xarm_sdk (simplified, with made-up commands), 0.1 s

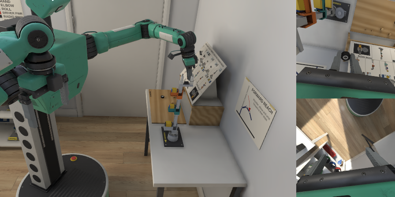R 399 -359 524, 1 -1 -100, 0 100 -1, 110. L 623 400 349, 20 10 -97, -43 90 0, 24. Base. Camera 822 -742 903, -30 79 -53, 92 39 6
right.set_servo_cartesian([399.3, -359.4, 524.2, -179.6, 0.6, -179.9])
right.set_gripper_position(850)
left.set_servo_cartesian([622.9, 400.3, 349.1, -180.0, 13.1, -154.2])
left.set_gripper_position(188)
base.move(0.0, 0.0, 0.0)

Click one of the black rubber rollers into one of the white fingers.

right.set_servo_cartesian([399.3, -359.4, 524.3, -179.6, 0.6, -179.9])
left.set_servo_cartesian([632.9, 365.7, 398.1, -179.6, 12.6, -154.1])
left.set_gripper_position(0)
